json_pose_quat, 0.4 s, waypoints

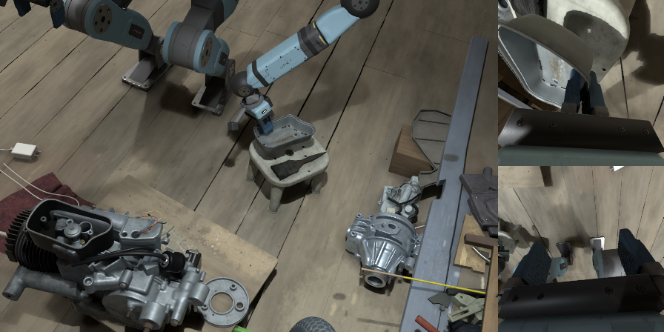R 479 -99 619, 0 0 -100, 0 -100 0, 94. L 234 459 248, -8 47 -88, -54 -76 -36, 7. Camera 1377 787 1451, -62 -20 -76, -39 92 7
{"right": {"position": [0.479, -0.099, 0.619], "rotation": [0.000, 1.000, 0.000, 0.000], "gripper": 0.094}, "left": {"position": [0.234, 0.459, 0.248], "rotation": [0.221, -0.933, 0.265, 0.105], "gripper": 0.007}}

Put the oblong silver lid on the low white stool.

{"left": {"position": [0.207, 0.463, 0.226], "rotation": [0.219, -0.935, 0.257, 0.108], "gripper": 0.000}}
